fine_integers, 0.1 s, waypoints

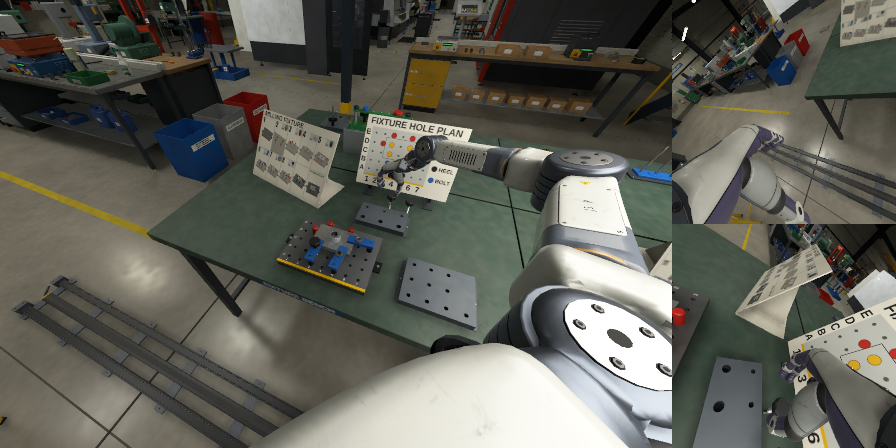R 613 -517 989, -1 0 -100, 98 20 -1, 53, tips 15 13 124, 24 80 125, 7 81 125, -10 40 66, -22 39 60. L 412 464 1216, 0 0 -100, -100 0 0, 96, tips 15 12 123, 21 -106 124, 4 -106 125, -13 -107 122, -28 -104 102. Base. Head -28 47. Camera 120 -37 1497, 61 -32 -73, -47 -88 0
61311,-51658,98876,-19783,-24288,117,5274,1511,1271,12403,2370,8013,12520,674,8078,12516,-1001,4037,6597,-2157,3882,5959,41171,46382,121595,-22209,22214,-3,9600,1500,1197,12309,2111,-10565,12424,398,-10619,12530,-1256,-10691,12154,-2816,-10436,10223,0,0,0,-4850,8126

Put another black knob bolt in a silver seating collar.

62141,-55276,97425,-18136,-25679,8,5340,1522,1283,12405,2371,7995,12519,679,8095,12512,-1012,4070,6530,-2090,3893,5859,41223,46396,121520,-22206,22223,1,9600,1501,1195,12310,2112,-10563,12425,398,-10616,12531,-1256,-10692,12153,-2816,-10435,10223,9,2,-1,-4767,8118
